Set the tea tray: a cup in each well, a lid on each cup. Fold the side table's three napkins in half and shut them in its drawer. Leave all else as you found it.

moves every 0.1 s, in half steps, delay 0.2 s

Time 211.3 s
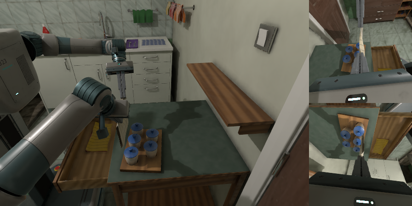C533 R460603385504579562400500505002e403576280 L458603426512572431401500483002e412574547

B464500500
B476500500
B489500500
hold
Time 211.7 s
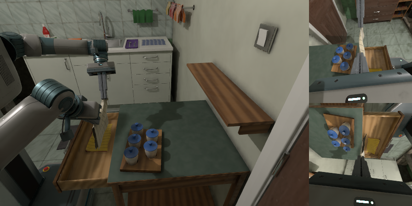C533 R442603383504579562400501505002e388577280 L439603424512572431401500483002e396575545

hold
hold
hold
R492494500
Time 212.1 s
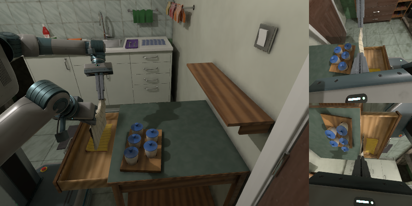C533 R442604383503579562400500505002e387577279 L439603424512572431401500483002e395574545

hold
hold
hold
hold
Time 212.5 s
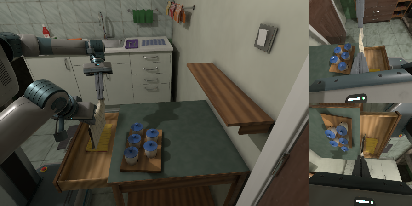C533 R441603383504579562400501505002e387576279 L438603424512572431401500483002e395574545

hold
hold
hold
hold
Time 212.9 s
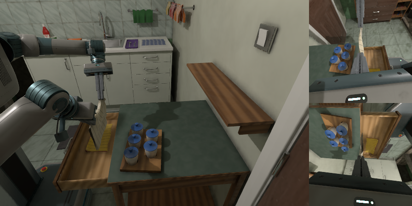C533 R441603383504579562400500505002e387576279 L438603424512572431401500483002e395574545

hold
hold
hold
hold
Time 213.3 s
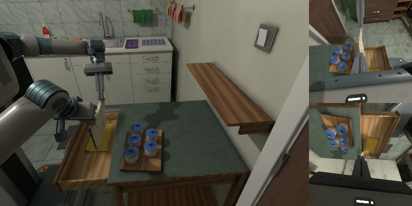C533 R441603383504579562400500505002e387576279 L438603424512572431401500483002e395574545

hold
hold
hold
hold
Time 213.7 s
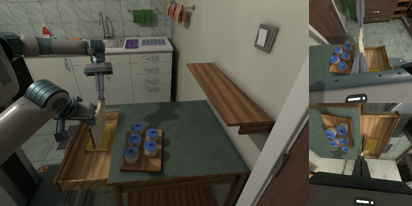C533 R441603383504579562400500505002e387576279 L438603424512572431401500483002e395574545

hold
hold
hold
R496506507500500497500 L496508507500500497500
